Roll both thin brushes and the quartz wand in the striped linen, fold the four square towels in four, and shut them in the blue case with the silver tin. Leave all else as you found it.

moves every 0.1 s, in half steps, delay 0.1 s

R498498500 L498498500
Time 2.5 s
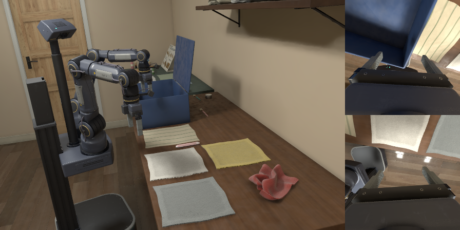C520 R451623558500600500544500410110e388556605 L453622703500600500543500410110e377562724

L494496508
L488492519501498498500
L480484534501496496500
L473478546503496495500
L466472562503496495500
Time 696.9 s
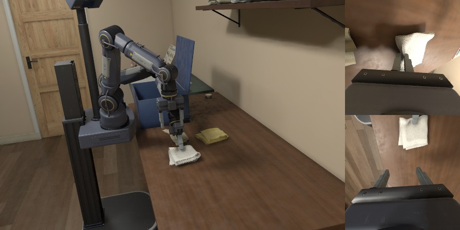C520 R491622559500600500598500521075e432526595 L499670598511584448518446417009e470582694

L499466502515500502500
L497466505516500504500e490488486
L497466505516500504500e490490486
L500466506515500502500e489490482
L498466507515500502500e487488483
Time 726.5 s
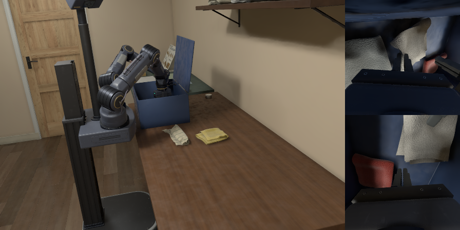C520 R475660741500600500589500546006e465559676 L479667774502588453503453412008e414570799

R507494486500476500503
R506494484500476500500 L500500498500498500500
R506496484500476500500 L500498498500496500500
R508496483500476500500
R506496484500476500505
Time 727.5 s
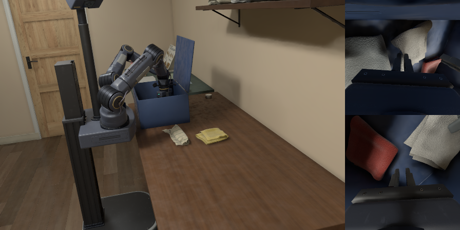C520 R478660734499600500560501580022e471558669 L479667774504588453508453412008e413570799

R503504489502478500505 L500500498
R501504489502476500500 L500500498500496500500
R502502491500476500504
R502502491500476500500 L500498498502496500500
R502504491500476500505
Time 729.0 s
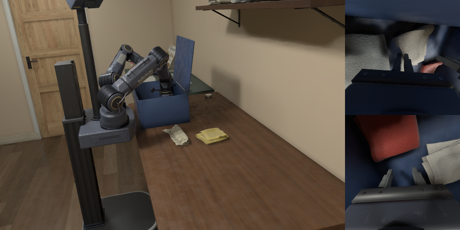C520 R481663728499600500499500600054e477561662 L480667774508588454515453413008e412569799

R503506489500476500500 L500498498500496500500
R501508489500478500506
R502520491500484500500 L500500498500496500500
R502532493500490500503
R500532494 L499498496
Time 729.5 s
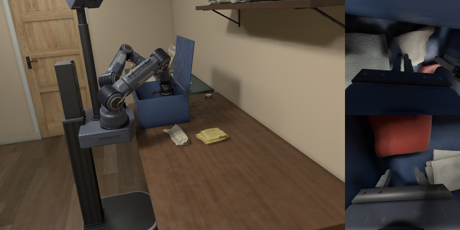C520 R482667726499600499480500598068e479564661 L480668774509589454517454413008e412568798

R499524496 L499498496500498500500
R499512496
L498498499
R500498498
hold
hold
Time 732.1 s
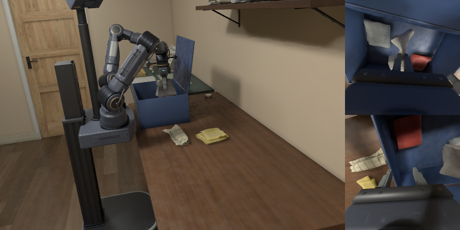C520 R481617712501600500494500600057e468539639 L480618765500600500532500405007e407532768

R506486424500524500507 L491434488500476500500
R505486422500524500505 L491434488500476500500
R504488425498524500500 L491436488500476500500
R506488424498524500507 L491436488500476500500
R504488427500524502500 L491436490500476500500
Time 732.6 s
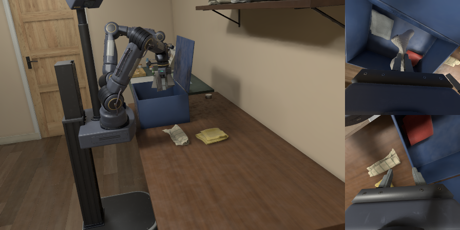C520 R482614693501600500517500599054e461532622 L478600762500600500552500414007e401528763

R505488431503524503505 L491438488500476500500
R506490441505526505500 L490446486500476500500
R505494453506524507500 L494456483500478502500
R505496464508522508500 L497468480500476502500
R505498472511522510500 L498480478500476500500
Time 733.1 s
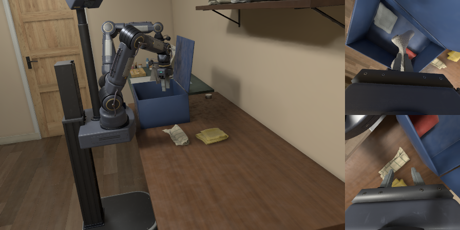C520 R484611678497600504538497593049e452529610 L477587759500600500568500427007e398526759

R504498474511522512500 L498490476500476500500
R502498477511520510497 L500496475500476500500
R504498476511520510500 L501498473500476500500
R504498476511520512496 L499498473500476500500
R504496476511520512506 L499498473500476500500
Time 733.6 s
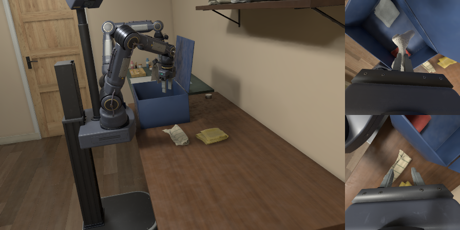C520 R485611671490598516555492583045e447528603 L477585753500600500582500443007e399526758

R504496476511522510500 L499498473500476500500
R504498476511522510500 L501498473500476500500
R504498476511520510500 L500498475500476500500
R506498476511520512500 L502500475500476500500
R504496476511522510496 L499500473500476500500e508504506
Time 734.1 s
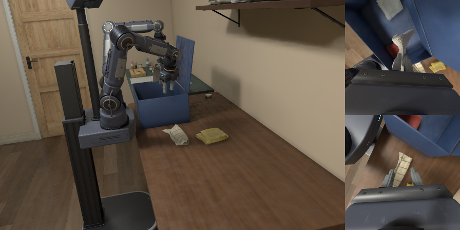C520 R487611665485595528571490570045e443528599 L478585746500600500593500462007e400526758

R504498476511522510500 L499498473500476498500
R505498478511520510500 L500498475500476498500
R507496478511520510505 L502496475500478500500
R507496478511522510500 L501498473500478500500
R506498476513522511500 L499498473500476500500
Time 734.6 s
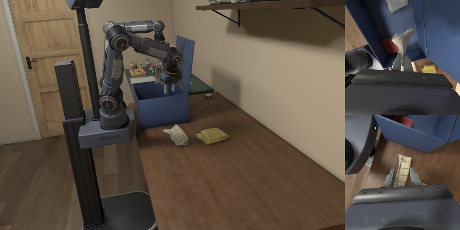C520 R489610659483590541584491554040e439527596 L478585739500600500598500483007e402526758

R504496476513520511500 L500498475500476500500
R506496476511520512500 L500498475500476500500
R507496478511520510497 L502498475500476500500
R507496478511522510507 L500498475500476500500
R505496478511522510500 L500498475500476500500
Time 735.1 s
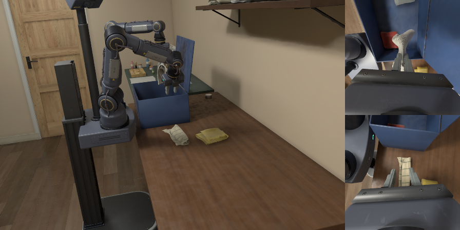C520 R491610653484583554593495536037e436527594 L479585733500600500600500504007e404526758

R503498481510518508500 L498498478500480498500
R504498483508514508500 L499498482500484498500
R503498487506510507500 L498498486500486500500
R502498491503508503500 L499500490500490500500
R499498496502504501500
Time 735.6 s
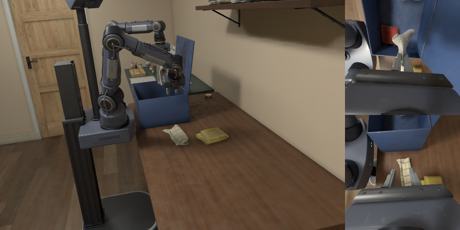C520 R492609649486578562597500522037e434527593 L479584728500600500598500520007e406526757

L498498499
hold
hold
hold
hold
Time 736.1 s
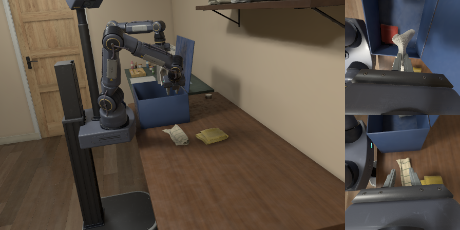C520 R492609648487577562598500521037e434527593 L479584727500600500598500521007e407526757

L497500503
R497500503
hold
hold
hold
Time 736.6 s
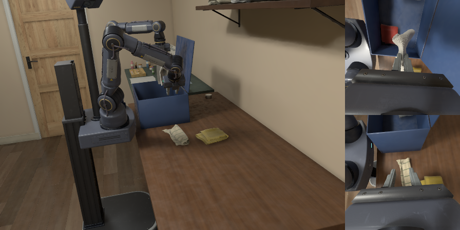C520 R492609649486577562598500521037e434527593 L479585727500600500598500521007e406526757

hold
B500495500
B500488500
B500480501
B501472501
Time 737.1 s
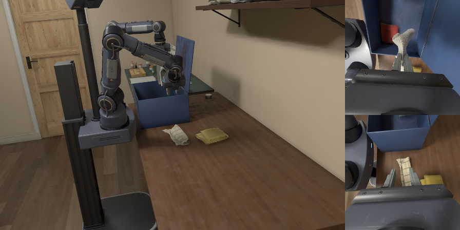C520 R493609646486577562598500521037e434527591 L480585725500600500598500521007e407526755

B501464501
B501457500
B501451501
B501444501
B501439501
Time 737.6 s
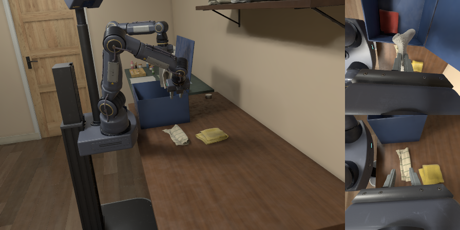C520 R498609626486577562598500522037e439527572 L484585704500600500598500521007e411526736

B501434501
B501432502
R498498500 B501428502
B502426502
B502427501
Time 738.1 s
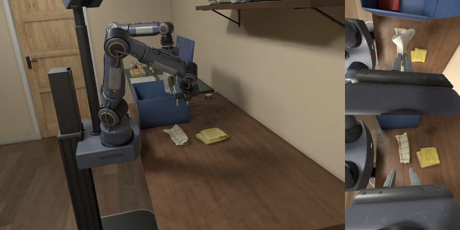C520 R506609591486577562597500522037e447527538 L492585669500600500598500522007e418526702

B501427501
B501427502
B501429502
B502432501
B502436501
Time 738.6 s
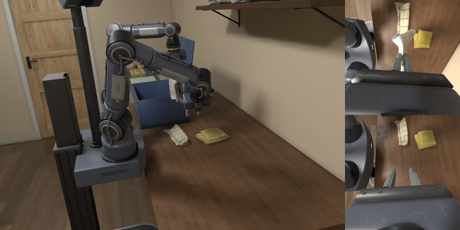C520 R515609554486577562597500523037e456527501 L501585633500600500598500522007e426526665

B501441501
B501447501
B501452501
B501460501
B500465501
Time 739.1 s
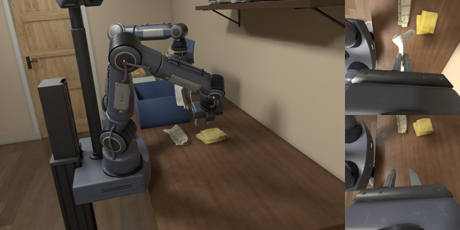C520 R522609527485577562597500523037e464527472 L507585605500600500597500522007e433526636

B500474501
B500482500
B500490500
hold
hold
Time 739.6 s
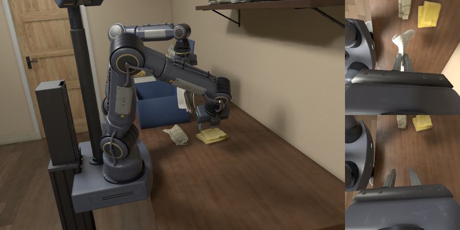C520 R524609517485577562597500523037e467527460 L510585595500600500597500523007e436526624

hold
hold
hold
hold
hold
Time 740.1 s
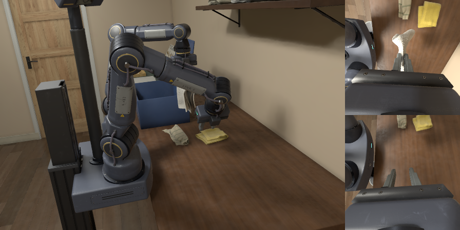C520 R524609517485577562597500523037e467527460 L509585595500600500597500523007e436526624

hold
hold
hold
hold
hold
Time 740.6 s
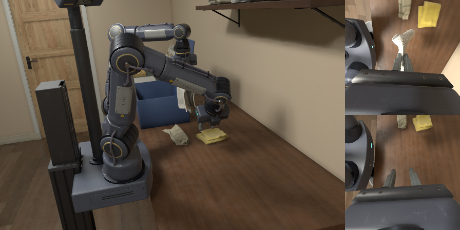C520 R524609517485577562597500523037e467527460 L509585596500600500597500523007e436526624

hold
hold
hold
hold
hold
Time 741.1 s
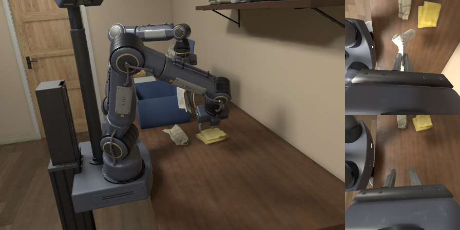C520 R524609517485577562597500523037e467527460 L509585596500600500597500523007e436526624

hold
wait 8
R494498510504500501503
R491496521507500502500
R488494534511500503500
R484494543515500502500
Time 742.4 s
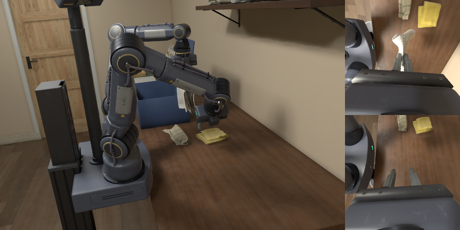C520 R523609520484575565597500523037e467527460 L509585596500600500597500523007e436526624

R481492556519502503503
R477490564524502506495
R476490568526500506500
R476490568526500506500
R477490570526502506500
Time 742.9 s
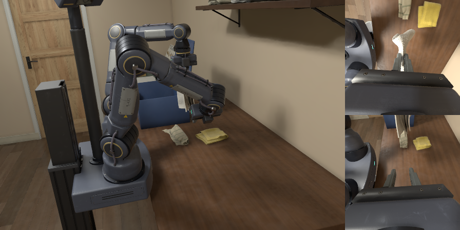C520 R519607536482560578597500523035e471528459 L509585596500600500597500523007e436526624

R476490568524502506500
R476490568524502506500
R477488564524500506500
R479490557522500505500
R483492548519502503500
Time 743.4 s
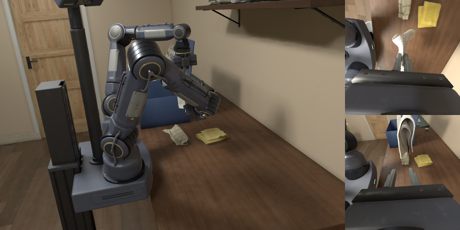C520 R513605554480540589598500522035e479532459 L509585596500600500597500523007e436526624

R487494536515502502500
R489494523509500502500
R493496512504500501500
hold
hold
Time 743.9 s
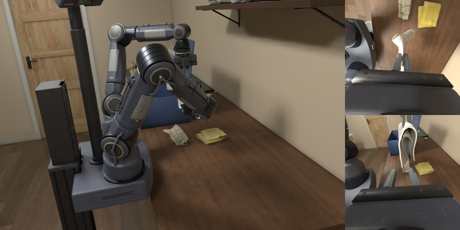C520 R511604561480531593598500522035e486536458 L509585596500600500597500523007e436526624

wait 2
R497502503500500500503
R494504510500500500496
R492506517
R490508519500500500494
R490512525
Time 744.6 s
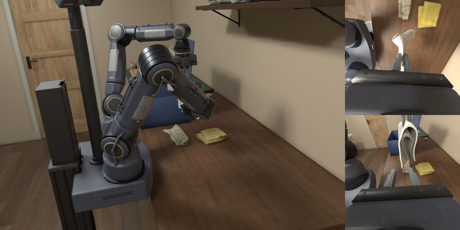C520 R510605563480531593598500521038e487536459 L509585596500600500597500523007e436526624

R489514530
R488512534
R488512532
R488512534
R490510534
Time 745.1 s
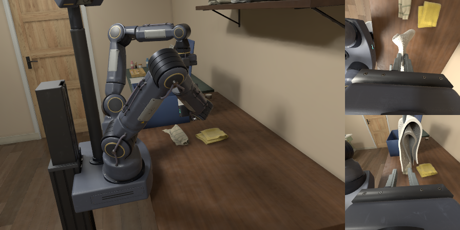C520 R508608571479531593598500522029e494540461 L509585596500600500597500523007e436526624

R491508531
R491506523
R494504518
R495504512
R498502507
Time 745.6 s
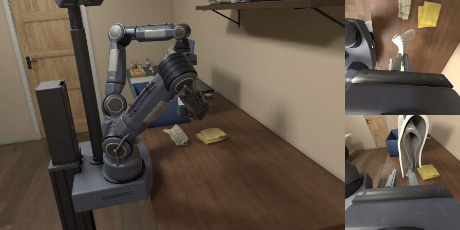C520 R506610578479531593598500522029e500544464 L509585596500600500597500523007e436526624

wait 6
R498498499
hold
hold
R500500498
R500500498502500500492
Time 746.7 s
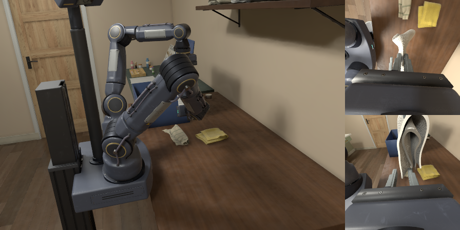C520 R506611579480531593598500521029e501544465 L509585596500600500597500523007e436526624

hold
hold
hold
R498498500500500500493
hold
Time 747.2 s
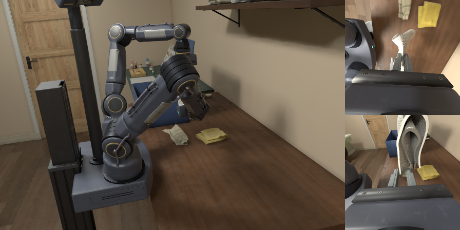C520 R506611578480530593598500521014e501545464 L509585596500600500597500523007e436526624

hold
hold
R498500499500500500494
hold
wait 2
R498498500500500500495
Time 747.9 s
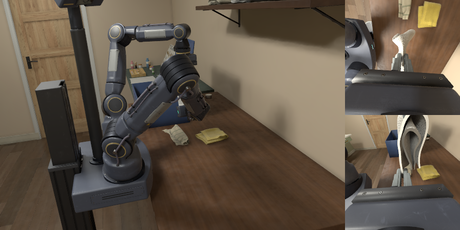C520 R506611578479530593598500521006e501545464 L509585596500600500597500523007e436526624

hold
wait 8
L498498500500500500507
hold
hold
L498500499
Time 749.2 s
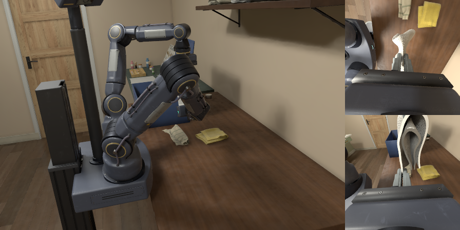C520 R506611579479530593598500522002e501545465 L509585596500600500597500522007e436526624

hold
hold
hold
hold
L498498500500500500512
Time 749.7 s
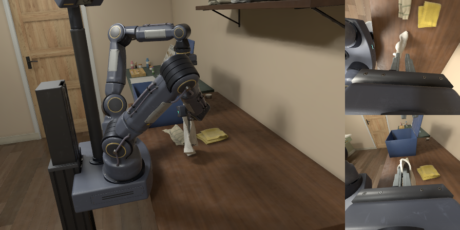C520 R506611579479530593598500522002e502545465 L509585596500600500597500523014e436526624

hold
hold
hold
hold
hold
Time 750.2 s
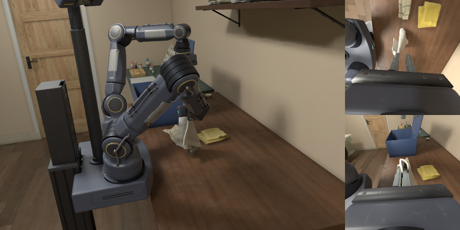C520 R506611579479530593598500522002e501545465 L510585596500600500597500523025e436526624

L498500499500500500510
hold
hold
hold
hold
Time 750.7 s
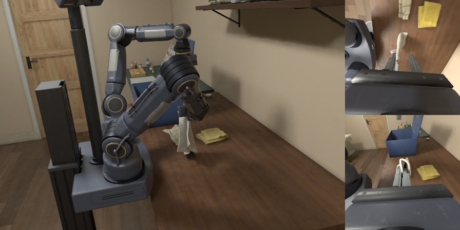C520 R506611579479530593598500522002e501545465 L510585596500600500597500523036e436526624

hold
hold
hold
R499496496496500499500 L497496503
R500494492493500498500 L495496505
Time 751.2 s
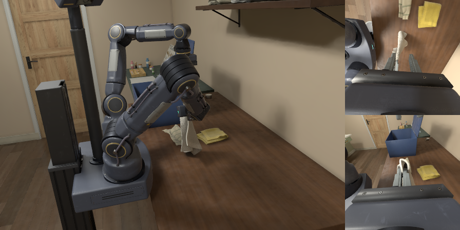C520 R506611579479530593598500522002e501545465 L509585596500600500597500523036e436526624

R501492489489500497500 L494494510
R505490486487500497500 L495492514
R508486482483500496500 L496490517
R509484477480500495500 L495490520
R509482477478500493500 L493492520500502498500
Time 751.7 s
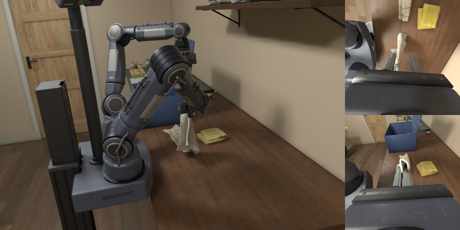C520 R508609575480541589598500521002e493537467 L509583599500600500597500523036e435526624

R511482477476500494500 L493492522
R510482475476500494500 L493494522498502499500
R510482475478500493500 L495496522496500499500
R510482475478500495500 L495500522496500499500
R510482475478500495500 L497502519496500499500
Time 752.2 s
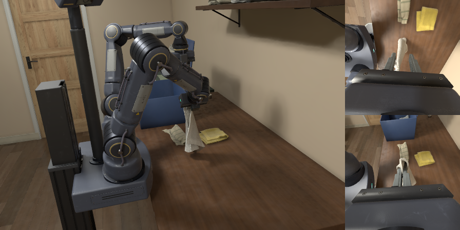C520 R511604569483559579598500521002e480529470 L508582605501600498598500522036e431525623

R513482476478500495500 L499506519493500498500
R511482477478500493500 L498508517491500498500
R510482475476500494500 L497508513491500498500
R510480475478500493500 L497510511493500498500
R511478477478500495500 L498510509493500498500
